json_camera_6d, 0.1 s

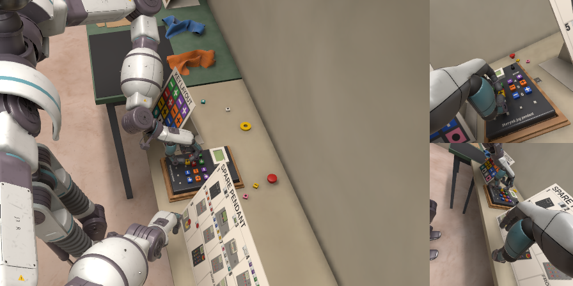R -154 298 1370, 1 63 78, 37 -73 58, 70, tips 21 13 153, 30 103 155, 6 104 155. L -97 66 1627, 21 74 64, -95 31 -6, 3, tips 24 -40 133, 28 -72 136, 9 -56 79. Base. Camera 2094, 1 -67 -74
{"right": {"position": [-0.154, 0.298, 1.370], "rotation": [-0.930, -0.282, 0.238, 0.368, -0.726, 0.581], "gripper": 0.070, "thumb": [0.021, 0.013, 0.153], "index": [0.030, 0.103, 0.155], "middle": [0.006, 0.104, 0.155]}, "left": {"position": [-0.097, 0.066, 1.627], "rotation": [0.243, 0.596, -0.765, -0.948, 0.313, -0.057], "gripper": 0.003, "thumb": [0.024, -0.040, 0.133], "index": [0.028, -0.072, 0.136], "middle": [0.009, -0.056, 0.079]}, "base": [0.000, 0.000, 0.000]}

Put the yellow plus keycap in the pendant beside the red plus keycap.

{"right": {"position": [-0.153, 0.298, 1.370], "rotation": [-0.930, -0.281, 0.238, 0.368, -0.726, 0.581], "gripper": 0.070, "thumb": [0.021, 0.013, 0.153], "index": [0.030, 0.103, 0.155], "middle": [0.006, 0.104, 0.155]}, "left": {"position": [-0.105, 0.072, 1.633], "rotation": [0.250, 0.597, -0.763, -0.945, 0.322, -0.057], "gripper": 0.000, "thumb": [0.026, -0.050, 0.129], "index": [0.028, -0.064, 0.132], "middle": [0.009, -0.055, 0.079]}, "base": [0.000, 0.000, 0.000]}
